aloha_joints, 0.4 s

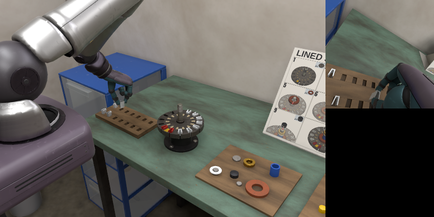R joints 3 68 53 108 70 -68 -50, 480 233 97, -4 2 -100, 94 -34 -4, 4, tips 15 33 124, 16 60 126, 6 44 69, -10 40 61, -21 39 55. Torso joints 826. Base. Camera -128 -538 592, 64 60 -48, 66 -75 -6
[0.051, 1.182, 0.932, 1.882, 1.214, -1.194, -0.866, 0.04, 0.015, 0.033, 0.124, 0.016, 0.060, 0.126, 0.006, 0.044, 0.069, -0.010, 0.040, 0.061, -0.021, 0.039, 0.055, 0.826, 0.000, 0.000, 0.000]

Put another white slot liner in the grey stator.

[0.133, 1.167, 0.970, 1.780, 1.504, -1.340, -0.684, 0.00, 0.016, 0.046, 0.120, 0.018, 0.045, 0.120, 0.006, 0.044, 0.065, -0.009, 0.041, 0.057, -0.021, 0.040, 0.052, 0.826, 0.000, 0.000, 0.000]
